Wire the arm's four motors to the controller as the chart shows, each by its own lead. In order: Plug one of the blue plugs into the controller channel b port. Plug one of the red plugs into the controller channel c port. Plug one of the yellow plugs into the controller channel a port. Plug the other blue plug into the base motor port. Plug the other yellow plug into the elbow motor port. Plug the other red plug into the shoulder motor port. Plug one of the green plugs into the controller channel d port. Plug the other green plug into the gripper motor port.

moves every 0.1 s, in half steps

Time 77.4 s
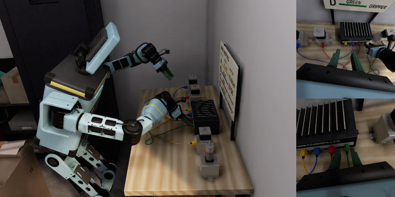C529 R542716566563578504507499400030e468681500 L524670620558579480469499405034e463661693

R446472536500456502500
R430478551500450502500
R422488562500446502500
R419496567500442502500
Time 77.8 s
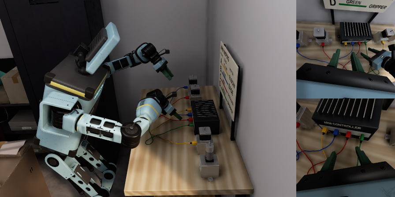C529 R527712578556578527544499410060e467680493 L524670620558579480469499405034e463661693

R419502569500442502500
R417504569499442504500
R415506568499442504500e502498509
R417508567500442502500e504498513
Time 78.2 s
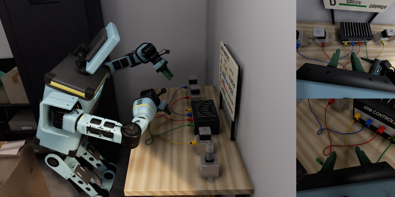C529 R509713594539579547578499438060e467681494 L524670620558579480469499405034e463661693

R418510565500442502500
R416514565500442502500
R420516561500446502500
R428520555500452502500
